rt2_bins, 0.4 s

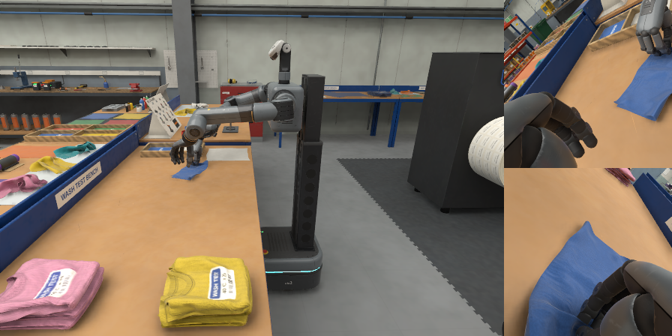R 542 82 16, 0 0 -100, 38 93 0, 0, tips 18 44 120, 24 57 124, 6 57 123, -13 56 121. L 545 436 145, 6 -6 -100, -71 70 -9, 36, tips 17 -21 123, 26 -73 125, 6 -73 124, -15 -73 121. Base. Camera 299 1761 606, -4 -94 -35, -100 4 1

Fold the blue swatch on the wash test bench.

0 129 130 128 128 128 128 255 129 131 126 127 125 127 128 125 128 128 125 128 128 128 128 128 128 128 158 128 128 128 128 128 128 128 128 128 128 128 128 128 128 128
